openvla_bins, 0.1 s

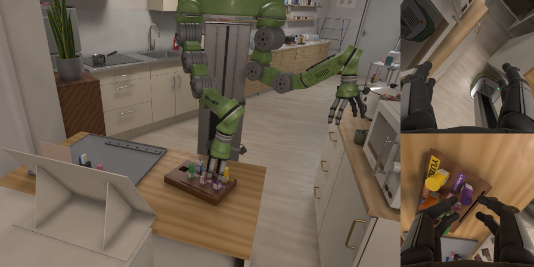R 48 151 1013, -21 88 44, -4 44 -90, 35, tips 19 -25 147, 18 26 147, -18 25 147, -18 -24 146. L 622 -66 1157, 10 95 29, -91 20 -36, 126, tips 18 74 147, 18 -74 147, -18 -74 147, -18 74 147. Base. Camera 672, 4 -90 -43

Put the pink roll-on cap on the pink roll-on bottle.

124 122 126 130 123 125 69 128 128 128 128 127 128 128 128 128 128 128 128 128 128 128 128 128 128 255 128 128 128 128 128 128 128 128 128 128 128 128 128 128 128
